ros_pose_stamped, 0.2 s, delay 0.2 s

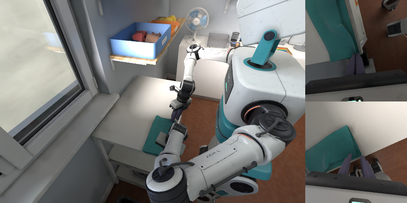R 353 -69 824, 16 5 -98, -56 -82 -14, 34. L 356 181 799, 23 -6 -97, -96 13 -24, 3. Base. Camera 254 578 1545, 27 -70 -66, -94 -34 -2
right_pose: {position: {x: 0.3534, y: -0.0694, z: 0.8243}, orientation: {x: -0.951, y: 0.297, z: -0.070, w: 0.051}}
right_gripper: {position: 0.0337}
left_pose: {position: {x: 0.3556, y: 0.1812, z: 0.7986}, orientation: {x: -0.653, y: 0.748, z: -0.100, w: 0.069}}
left_gripper: {position: 0.0029}
base: {forward: 0.0000, left: 0.0000, turn_left: 0.000}

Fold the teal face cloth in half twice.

right_pose: {position: {x: 0.3572, y: -0.0669, z: 0.8141}, orientation: {x: -0.951, y: 0.297, z: -0.070, w: 0.050}}
left_pose: {position: {x: 0.3557, y: 0.1813, z: 0.7979}, orientation: {x: -0.653, y: 0.748, z: -0.099, w: 0.069}}
left_gripper: {position: 0.0052}
